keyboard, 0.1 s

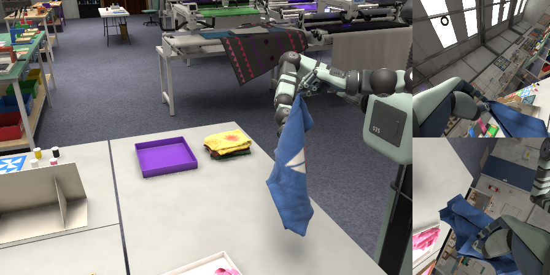R 237 590 991, -60 50 -63, 73 1 -69, 0, tips 13 33 103, 14 46 104, 5 38 52, -8 36 47. L 253 316 923, -70 67 25, 63 74 -22, 0, tips 14 -34 103, 15 -46 104, 6 -38 53, -8 -36 47. Base. Camera 893, -1 44 90, 100 3 0

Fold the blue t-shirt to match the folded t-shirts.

R> w1
